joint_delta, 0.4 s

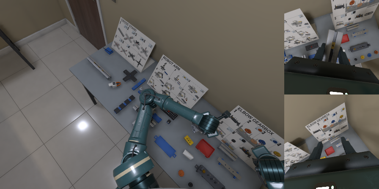R joints 102 11 -68 85 -121 103 68, 560 -19 484, 66 -4 -75, -7 -100 -1, 60. L joints 94 49 -64 116 -102 103 46, 474 204 409, 48 1 -88, -23 -96 -14, 40. Torso joints 465. Base. Camera 38 200 1158, 26 37 -89, 87 -49 5

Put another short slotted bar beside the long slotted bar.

R500500500501500501501500 L501501501501501501500486 B494498592
